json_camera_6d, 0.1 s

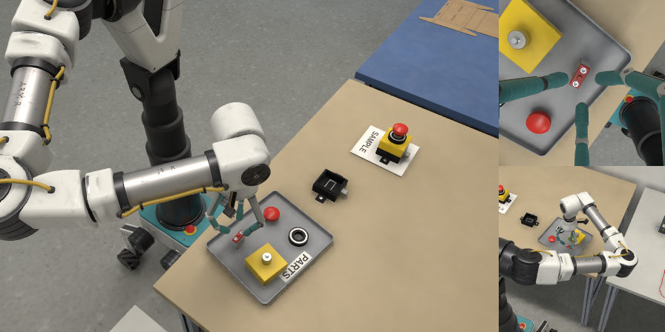R -26 132 879, -2 66 75, -78 -48 40, 34, tips 0 -24 200, 21 12 200, -20 12 200. Camera 1677, 2 -66 -75
{"arm": {"position": [-0.026, 0.132, 0.879], "rotation": [-0.622, 0.581, -0.525, -0.783, -0.478, 0.398], "gripper": 0.034, "thumb": [0.000, -0.024, 0.200], "index": [0.021, 0.012, 0.200], "middle": [-0.020, 0.012, 0.200]}}

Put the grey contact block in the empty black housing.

{"arm": {"position": [-0.027, 0.138, 0.885], "rotation": [-0.622, 0.581, -0.525, -0.783, -0.478, 0.398], "gripper": 0.035, "thumb": [0.000, -0.024, 0.200], "index": [0.021, 0.012, 0.200], "middle": [-0.021, 0.012, 0.200]}}
